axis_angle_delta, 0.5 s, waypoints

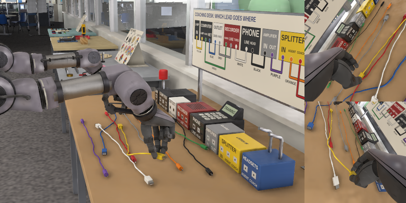R 547 -222 885, 9 -13 -99, 78 62 -1, 10, tips 16 35 124, 22 60 125, 5 58 125, -12 43 56, -28 40 51. L 583 234 882, 3 15 -99, -88 48 5, 28, tips 15 -26 124, 22 -69 125, 5 -69 125, -11 -40 66, -27 -38 60. Base. Camera 127 -1104 1291, 40 88 -26, 91 -42 0

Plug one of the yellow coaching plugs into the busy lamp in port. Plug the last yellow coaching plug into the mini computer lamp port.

right position: 0.0 -0.1 0.0; gripper: 0.0; thumb: 0.3 3.2 -1.4; index: -0.1 -1.7 -0.7; middle: 0.0 -1.6 -0.8; ring: 0.0 0.0 0.0; little: 0.0 0.0 0.0
left position: 3.1 1.8 -0.5; rotation: 0.06 -0.07 1.00 19.7; gripper: 2.9; thumb: 0.0 0.1 0.0; index: 0.0 0.0 0.0; middle: 0.0 0.0 0.0; ring: 0.0 0.0 -0.1; little: 0.0 0.0 0.0
base: 0.0 0.0 0.0
